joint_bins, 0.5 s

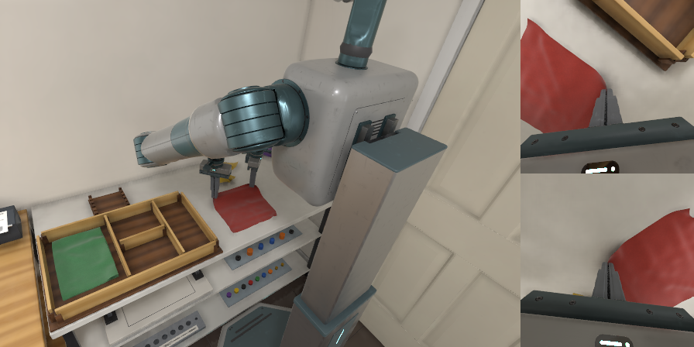R joints 47 33 -80 91 54 -77 17, 541 -182 27, 0 0 -100, -68 73 0, 2. L joints 57 14 -95 79 60 -72 25, 556 18 26, 0 0 -100, 73 68 0, 2. Torso joints 929. Base. Camera -319 550 855, 62 -56 -56, -60 -79 12

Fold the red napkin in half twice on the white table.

133 121 129 111 133 129 113 0 129 125 130 116 131 128 123 0 128 128 128 128
